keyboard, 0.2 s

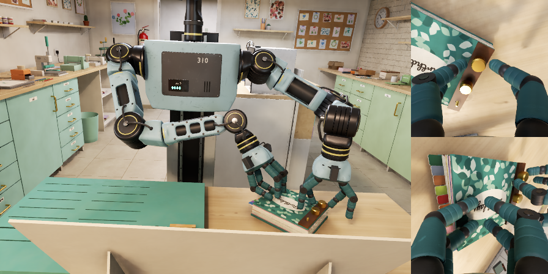R 206 387 668, 51 77 -39, 61 -64 -47, 7, tips 19 -9 129, 19 14 131, -19 14 131, -19 -9 129. L 315 384 610, 0 100 0, 96 0 -29, 27, tips 19 20 131, 19 -24 132, -19 -56 131, -19 56 131. Base. Camera 441, 1 33 94, 100 -4 0

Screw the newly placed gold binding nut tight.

R> z6 L> x3 thumb 0 -5 1 index 0 4 0
